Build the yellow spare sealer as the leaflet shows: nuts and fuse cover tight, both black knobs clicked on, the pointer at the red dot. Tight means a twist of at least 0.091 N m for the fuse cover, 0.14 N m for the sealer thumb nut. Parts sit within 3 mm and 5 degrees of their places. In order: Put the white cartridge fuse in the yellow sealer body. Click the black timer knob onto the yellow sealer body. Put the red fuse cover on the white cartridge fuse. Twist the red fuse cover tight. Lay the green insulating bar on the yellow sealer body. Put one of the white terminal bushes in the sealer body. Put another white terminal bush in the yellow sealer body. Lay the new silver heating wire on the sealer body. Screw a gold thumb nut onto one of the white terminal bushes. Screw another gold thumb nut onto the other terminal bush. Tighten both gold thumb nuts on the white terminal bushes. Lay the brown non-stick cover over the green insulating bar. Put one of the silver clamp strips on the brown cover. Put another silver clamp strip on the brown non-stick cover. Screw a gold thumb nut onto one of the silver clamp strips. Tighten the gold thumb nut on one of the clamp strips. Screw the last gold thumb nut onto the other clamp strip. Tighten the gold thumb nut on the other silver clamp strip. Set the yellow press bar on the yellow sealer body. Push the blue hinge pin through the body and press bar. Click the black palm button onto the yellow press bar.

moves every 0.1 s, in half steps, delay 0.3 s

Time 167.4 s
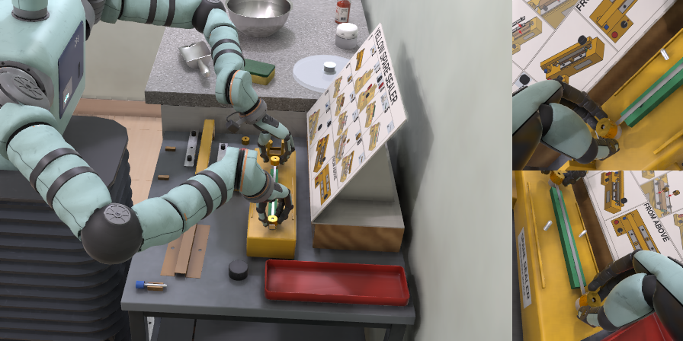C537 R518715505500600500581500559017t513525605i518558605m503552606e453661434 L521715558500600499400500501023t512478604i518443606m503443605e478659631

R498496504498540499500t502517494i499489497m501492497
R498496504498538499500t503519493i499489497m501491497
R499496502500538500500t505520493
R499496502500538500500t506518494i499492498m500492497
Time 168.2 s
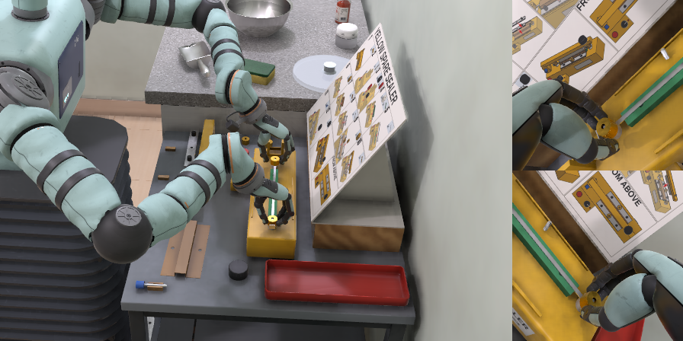C537 R518715506499600500600501507013t511527604i518552604m504553606e456666439 L521715559500600499400500501023t512478604i518443606m503443605e477659631

hold
Rt507519492
hold
hold
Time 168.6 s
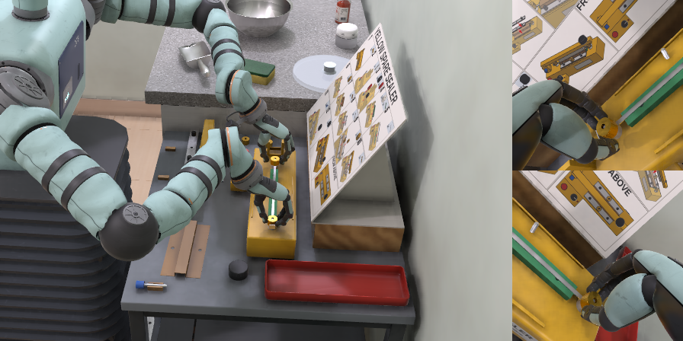C537 R518715506499600500600501492012t510528604i518552604m502552605e458667442 L521715559500600499400500501023t512478604i518443606m503443605e478659631

hold
hold
Rt508519493
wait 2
Rt505511497i499495499m501495498
Rt500501500i500499500m500499500
Rt500499500i500501500m500501500
Rt500499500i500502500m500501500
Rt500499500i500502500m500502500
Rt500498500i500502500m500503500
Rt500497499i500502499
Rt500498499
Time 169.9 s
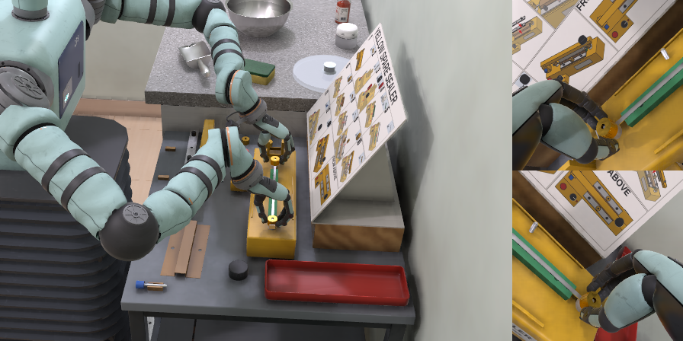C537 R518714506499600500600500492016t510526604i518555605m502554606e458667442 L521715558500600499400500502023t512478604i518443606m503443605e478659631

Ri500501500m500501500
Rt501498501m500502500
R497492501t502498501m501501499
R498484499
